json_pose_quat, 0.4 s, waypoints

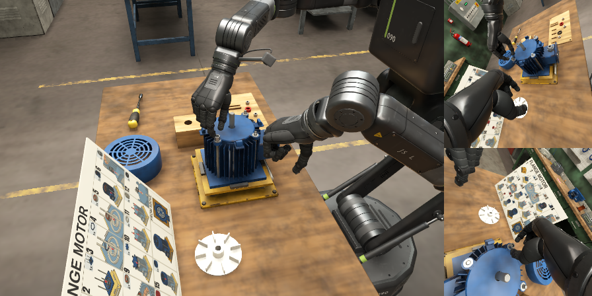R 606 107 218, 0 0 -100, 71 70 0, 8, tips 15 30 125, 15 63 125, 6 44 74, -10 40 66, -21 40 59. L 495 283 243, 0 0 -100, -57 82 0, 22, tips 15 -21 124, 15 -72 125, 6 -44 74, -10 -40 66, -21 -39 59. Base. Camera 720 756 702, -15 -76 -64, -98 20 -1
{"right": {"position": [0.606, 0.107, 0.218], "rotation": [0.003, -0.385, -0.923, -0.001], "gripper": 0.008, "thumb": [0.015, 0.030, 0.125], "index": [0.015, 0.063, 0.125], "middle": [0.006, 0.044, 0.074], "ring": [-0.010, 0.040, 0.066], "little": [-0.021, 0.040, 0.059]}, "left": {"position": [0.495, 0.283, 0.243], "rotation": [0.001, -0.299, 0.954, -0.001], "gripper": 0.022, "thumb": [0.015, -0.021, 0.124], "index": [0.015, -0.072, 0.125], "middle": [0.006, -0.044, 0.074], "ring": [-0.010, -0.040, 0.066], "little": [-0.021, -0.039, 0.059]}, "base": [0.000, 0.000, 0.000]}

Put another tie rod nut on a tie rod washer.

{"right": {"position": [0.568, 0.048, 0.264], "rotation": [0.002, -0.425, -0.905, -0.001], "gripper": 0.010, "thumb": [0.015, 0.029, 0.125], "index": [0.016, 0.065, 0.126], "middle": [0.006, 0.044, 0.073], "ring": [-0.010, 0.041, 0.065], "little": [-0.021, 0.040, 0.058]}, "left": {"rotation": [-0.003, -0.299, 0.954, 0.000], "index": [0.015, -0.074, 0.125], "middle": [0.006, -0.044, 0.075]}, "base": [0.000, 0.000, -0.001]}
